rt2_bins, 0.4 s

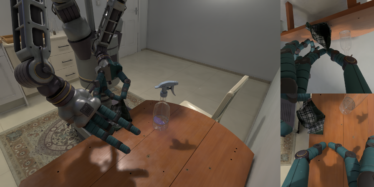R 682 -442 859, 18 48 -86, 97 4 23, 5, tips 0 -18 232, 37 160 210, 0 15 235, -37 161 210. L 595 -279 918, 86 -30 -41, 37 92 10, 0, tips 0 12 233, 37 -124 233, 0 -15 237, -37 -124 233. Camera 1115 -720 1354, -56 64 -53, 74 67 2

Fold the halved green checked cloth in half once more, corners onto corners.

0 128 128 128 128 128 128 248 128 128 128 128 128 128 128 128 128 128 128 128 134 105 117 199 110 91 255 128 126 127 128 128 128 128 131 126 128 128 128
